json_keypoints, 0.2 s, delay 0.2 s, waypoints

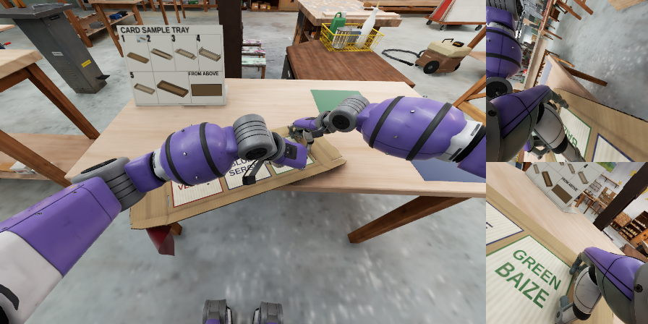R 607 -180 839, 0 0 -100, 89 46 0, 29, tips 16 16 107, 16 77 108, 6 44 74, -10 40 66. L 480 -113 880, 51 -3 -86, 8 100 1, 67, tips 15 12 123, 22 -95 127, 6 -44 75, -10 -40 66. Base. Camera 171 3 1273, 62 3 -78, 4 -100 0
{"right": {"points": [607.1, -180.5, 959.4, 585.4, -191.4, 839.4, 629.0, -168.8, 839.5], "thumb": [16.4, 16.2, 106.8], "index": [16.2, 77.0, 107.6], "middle": [6.4, 43.6, 74.3], "ring": [-9.9, 40.1, 66.3]}, "left": {"points": [418.6, -109.4, 983.0, 483.9, -70.0, 880.7, 476.6, -156.4, 879.5], "thumb": [15.4, 12.2, 122.9], "index": [22.1, -95.1, 126.9], "middle": [6.3, -43.7, 74.7], "ring": [-10.2, -40.1, 66.2]}, "base": [0.0, 0.0, 0.000]}

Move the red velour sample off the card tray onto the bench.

{"right": {"points": [606.7, -181.2, 956.0, 584.6, -192.2, 836.0, 628.7, -169.3, 836.1], "thumb": [16.6, 15.8, 106.6], "index": [16.0, 76.8, 107.3], "middle": [6.4, 43.8, 74.7], "ring": [-9.9, 40.1, 66.4]}, "left": {"points": [427.7, -39.1, 1019.3, 479.0, 1.6, 909.1, 475.5, -88.2, 911.0], "thumb": [15.3, 12.1, 122.9], "index": [16.5, -105.4, 123.8], "middle": [6.6, -43.3, 75.2], "ring": [-10.3, -40.2, 66.5]}, "base": [0.7, 0.0, 0.000]}
